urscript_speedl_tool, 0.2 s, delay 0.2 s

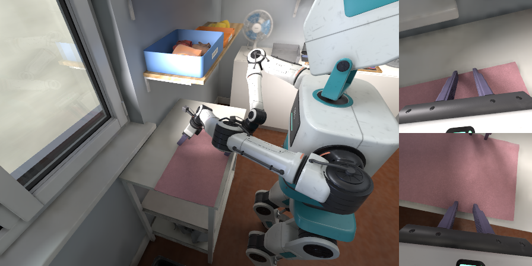R 129 745 707, -41 90 11, 26 0 97, 44. L -116 743 785, -49 85 21, 40 0 92, 44. Base. Camera 1545, -2 66 75, 100 2 0

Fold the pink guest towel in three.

speedl(in_tool([0.000, 0.000, 0.000, 0.00, 0.00, 0.00]), a=5) # right
rq_move(168) # right
speedl(in_tool([-0.003, -0.001, -0.007, -0.19, 0.06, 0.28]), a=5) # left
rq_move(158) # left
set_base([0.000, 0.000, 0.00])
